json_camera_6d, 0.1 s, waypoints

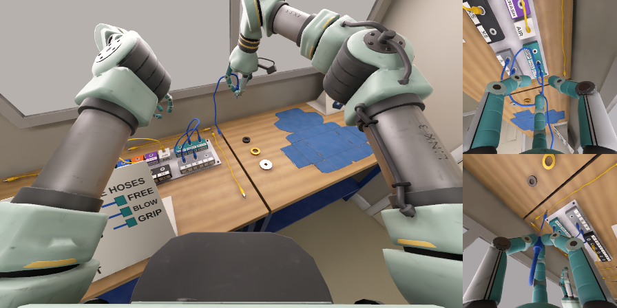R 22 -238 573, -17 46 87, -75 51 -42, 7, tips 0 -13 144, 9 5 144, -10 6 144. L -277 -174 620, 18 56 81, -64 -56 53, 34, tips 0 25 147, 22 -12 146, -21 -13 147. Base. Head 0 46. Camera 577, 0 -69 -72
{"right": {"position": [0.022, -0.238, 0.573], "rotation": [0.637, 0.727, -0.257, -0.752, 0.512, -0.415], "gripper": 0.007, "thumb": [0.000, -0.013, 0.144], "index": [0.009, 0.005, 0.144], "middle": [-0.010, 0.006, 0.144]}, "left": {"position": [-0.277, -0.174, 0.620], "rotation": [-0.748, 0.613, -0.255, -0.639, -0.560, 0.527], "gripper": 0.034, "thumb": [0.000, 0.025, 0.147], "index": [0.022, -0.012, 0.146], "middle": [-0.021, -0.013, 0.147]}, "base": [0.000, 0.000, 0.000], "head": [0.001, 0.800]}

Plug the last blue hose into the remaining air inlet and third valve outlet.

{"right": {"position": [0.021, -0.239, 0.573], "rotation": [0.634, 0.732, -0.252, -0.753, 0.508, -0.419], "gripper": 0.027, "thumb": [-0.001, 0.015, 0.126], "index": [-0.022, -0.013, 0.115], "middle": [0.022, -0.012, 0.115]}, "left": {"position": [-0.277, -0.173, 0.620], "rotation": [-0.748, 0.613, -0.254, -0.639, -0.560, 0.527], "gripper": 0.035, "thumb": [0.000, 0.025, 0.147], "index": [0.022, -0.012, 0.146], "middle": [-0.022, -0.013, 0.147]}, "base": [0.000, -0.001, 0.000], "head": [0.007, 0.802]}
